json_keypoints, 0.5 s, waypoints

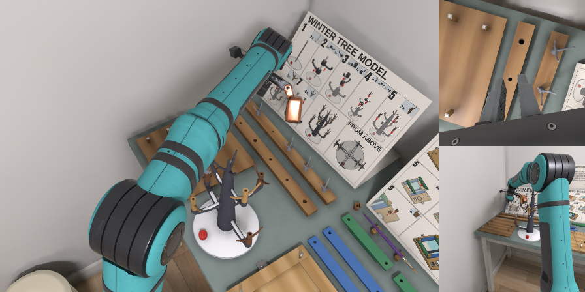R 768 -298 94, 14 25 -96, 86 -51 -1, 18. Base. Camera 16 -215 925, 58 -1 -81, -2 -100 0
{"arm": {"points": [751.4, -327.7, 209.1, 752.1, -287.9, 94.4, 784.6, -307.4, 94.1]}, "base": [0.0, 0.0, 0.000]}

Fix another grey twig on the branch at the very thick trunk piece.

{"arm": {"points": [811.3, -340.1, 189.9, 828.7, -308.3, 74.0, 847.6, -341.1, 74.0]}}
